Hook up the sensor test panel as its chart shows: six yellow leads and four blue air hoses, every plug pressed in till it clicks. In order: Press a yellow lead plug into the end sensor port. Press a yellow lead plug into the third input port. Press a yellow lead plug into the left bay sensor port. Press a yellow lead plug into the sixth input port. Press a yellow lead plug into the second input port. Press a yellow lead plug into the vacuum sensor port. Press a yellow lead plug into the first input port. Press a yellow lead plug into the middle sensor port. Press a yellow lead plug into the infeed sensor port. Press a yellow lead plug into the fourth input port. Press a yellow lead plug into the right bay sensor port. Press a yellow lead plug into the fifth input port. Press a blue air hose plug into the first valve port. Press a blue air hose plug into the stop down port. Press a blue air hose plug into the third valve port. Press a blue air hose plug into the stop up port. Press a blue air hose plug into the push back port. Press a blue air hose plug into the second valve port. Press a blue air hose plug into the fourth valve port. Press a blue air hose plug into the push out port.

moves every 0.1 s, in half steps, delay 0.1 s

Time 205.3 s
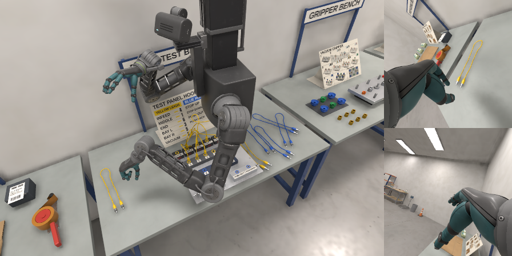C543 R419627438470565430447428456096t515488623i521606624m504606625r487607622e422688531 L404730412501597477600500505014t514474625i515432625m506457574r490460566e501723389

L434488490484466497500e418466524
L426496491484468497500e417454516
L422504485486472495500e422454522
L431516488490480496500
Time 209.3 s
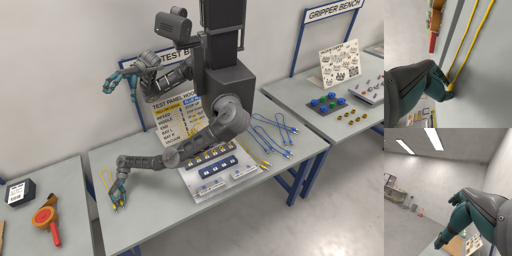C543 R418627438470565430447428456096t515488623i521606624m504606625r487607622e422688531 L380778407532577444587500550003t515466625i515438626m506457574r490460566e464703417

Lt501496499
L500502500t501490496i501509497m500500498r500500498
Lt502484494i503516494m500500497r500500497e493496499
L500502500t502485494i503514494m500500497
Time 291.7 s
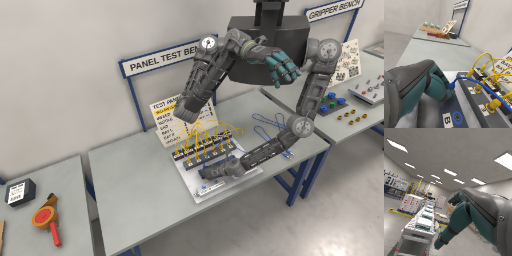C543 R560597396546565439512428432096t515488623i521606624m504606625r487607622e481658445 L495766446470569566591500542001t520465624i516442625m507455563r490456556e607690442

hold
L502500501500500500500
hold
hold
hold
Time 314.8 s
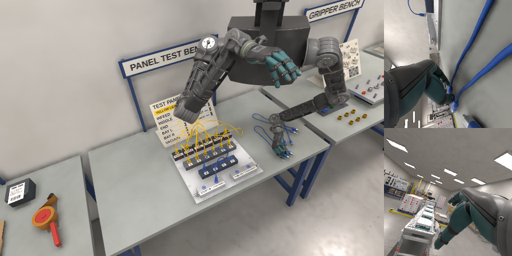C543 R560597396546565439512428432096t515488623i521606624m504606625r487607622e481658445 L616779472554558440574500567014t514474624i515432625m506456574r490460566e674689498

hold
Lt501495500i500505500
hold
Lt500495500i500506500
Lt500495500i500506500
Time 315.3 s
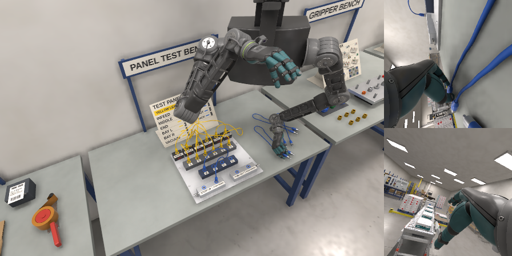C543 R560597396546565439512428432096t515488623i521606624m504606625r487607622e481658445 L616779472554559440574500567010t515471625i515435626m506456574r490460566e674689498

Lt501495500i501506500
Lt501495500i501507500
Lt500499499i500504499
L501502498t501493498i502509497m500500499r500500499
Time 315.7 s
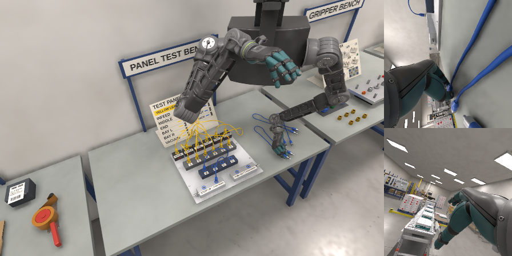C543 R560597396546565439512428432096t515488623i521606624m504606625r487607622e481658445 L616779472554559440574500567004t515467625i515440627m506456574r490460566e674689498

Lt502486495i503515494m500500497r500500497
Lt502482494i503518493
Lm500500497r500500497
Li503518493m500500497r500500497
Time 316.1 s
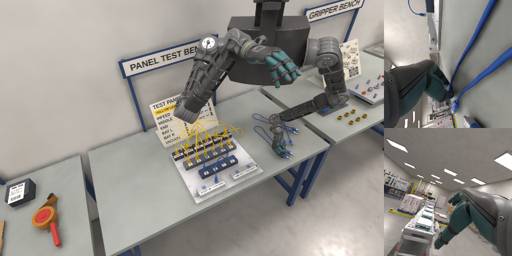C543 R560597396546565439512428432096t515488623i521606624m504606625r487607622e481658445 L616779472554559440574501567002t515465624i516441626m506456572r490460564e674689498

L502502501m500500497
Lm500500497r500500497
hold
Lm500500497r500499497
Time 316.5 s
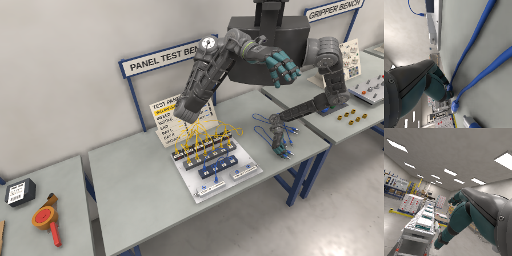C543 R560597396546565439512428432096t515488623i521606624m504606625r487607622e481658445 L616779472554559440574501567002t515465624i516441626m507456568r490460560e674689498

L502498501t502481493i504521492m500500497
L500478500t502478492i504523491m500500497r500499498
L496454499503502500500t502481493i503520492m500500497r500499498
L481432497508504507500t503484495i500517493m500499498
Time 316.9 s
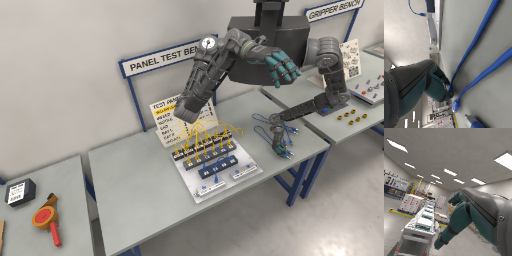C543 R560597396546565439512428432096t515488623i521606624m504606625r487607622e481658445 L616777472554559440574500567001t514465624i519442626m507456565r490459557e675688497

L466420494514506512500t505491498i499511496m500499498r500499499
L450420491520510517500t506489497i501512496
L444430491523512520500t505486496i502514495e529480472
L463458494515508513500t503483494i502516494
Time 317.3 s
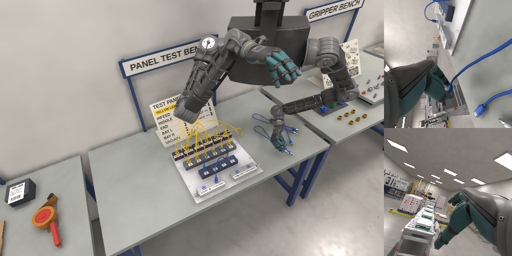C543 R560597396546565439511428432096t515488623i521606624m504606625r487607622e481658445 L607760471544571445578500563003t516466625i516442626m507455562r490457556e685682493

Lt502480493i502518493
L499500502t502483494i502516494
Lt502489496i502510496r500499500
hold
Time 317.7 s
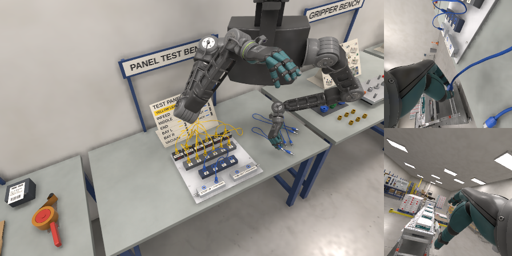C543 R560597396546565439512428432096t515488623i521606624m504606625r487607622e481658445 L604757471540575447579500561002t516466624i516442626m507455562r490457556e685681492

L490492499505502504500t502486495i503514495m500500501
L467474495516506512500t501485495i502516494
L448458492525510517500i502516494
L441454488528512519500
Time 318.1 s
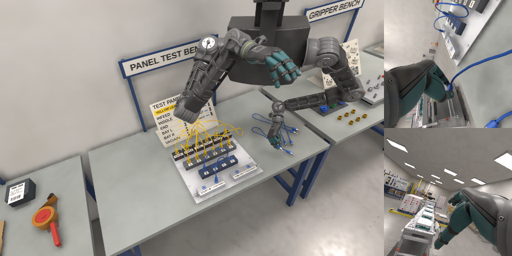C543 R560597396546565439511428432096t515488623i521606624m504606625r487607622e481658445 L599753470535581452581500559002t516466624i516441626m507455563r490456556e687680490

L438460489530512521500t502485495
L438470489530512521500
L437476487530512518500
L435482486531512516500t502484495i503517494e483518461
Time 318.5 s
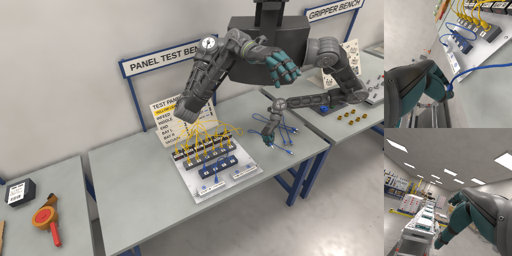C543 R560597396546565439511428432096t515488623i521606624m504606625r487607622e481658445 L585746469518593469586500551002t515465624i516441626m507455563r490456556e686682485

L434488487532512518500t503480493i504521492e477520456
L434494487532512518500t503477491i505524490e473522455
L435498486531512516500t503474489i503527487e470522452
L435500483532512515500t504471487i504530485
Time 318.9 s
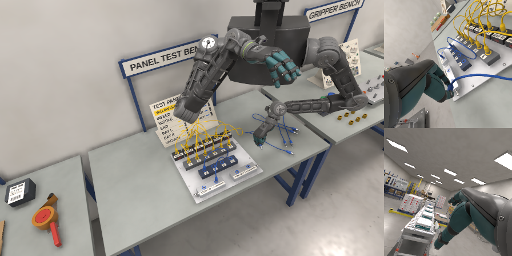C543 R560597396546565439511428432096t515488623i521606624m504606625r487607622e481658445 L572744467506599488590500544002t515465624i518442626m507455563r490456556e682685478

L435502483534512513500t505468485i507532483
L431500485535512515500
L428500485535512515500
L428500485535512512500
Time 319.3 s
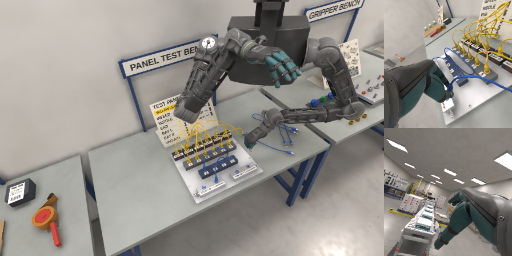C543 R560597396546565439511428432096t515488623i521606624m504606625r487607622e481658445 L555744464495599515594500534001t515465624i516442626m507455563r490456556e670691463

L427500487533512510500
L422502485533512510500
L418510484535512509500
L414522483535512509500
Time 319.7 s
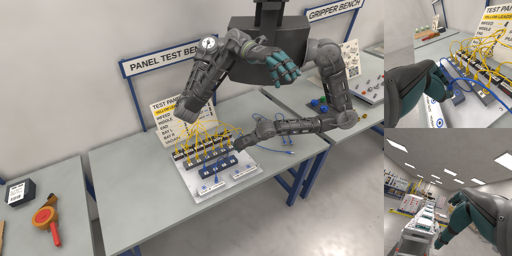C543 R560597396546565439511428432096t515488623i521606624m504606625r487607622e481658445 L541744462490593536596500527001t515465624i516442626m507455563r490456556e660693454

L418534484533510508500
L433550489529508507500
L451560492520506504500
L471558496
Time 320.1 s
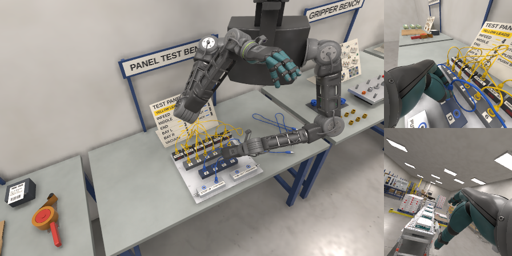C543 R560597396546565439512428432096t515488623i521606624m504606625r487607622e481658445 L523752460489580560598500518001t515465624i516442626m507455563r490456556e637696447

L489546498
L497526500t504467484i507533482
L500510500t504469486i506532484
Lt503476491i505525489m500500499
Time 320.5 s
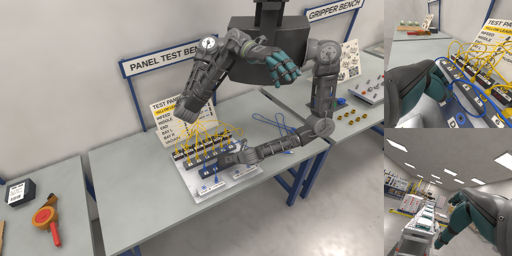C543 R560597396546565439512428432096t515488623i521606624m504606625r487607622e481658445 L520760459489578561598500517001t514465624i516442626m507455563r490456556e633697448

Lt503484495i503517494r500500499
hold
hold
Li502518493r500500501
